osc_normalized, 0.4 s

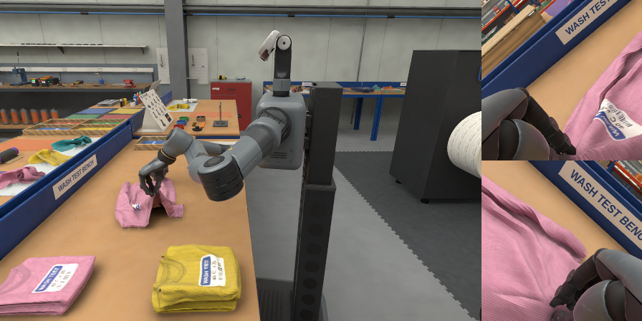R 601 -93 31, 0 0 -100, 95 30 0, 0, tips 18 45 120, 25 60 125, 6 58 125, -13 52 121. L 487 213 130, 0 0 -100, -98 -18 0, 0, tips 15 -39 124, 24 -52 125, 6 -52 126, -13 -47 121. Base. Camera 29 1125 606, 14 -93 -35, -99 -15 1

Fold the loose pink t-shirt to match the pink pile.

[-0.073, -0.001, 0.250, -0.007, 0.005, -0.015, 1.00, 0.000, 0.000, 0.000, 0.000, 0.000, 0.000, 0.000, 0.000, 0.000, 0.000, 0.000, 0.000, -0.010, 0.147, 0.061, -0.002, 0.013, -0.001, 1.00, 0.000, 0.000, 0.000, 0.000, 0.000, 0.000, 0.000, 0.000, 0.000, 0.000, 0.000, 0.000, 0.000, 0.000, 0.000]
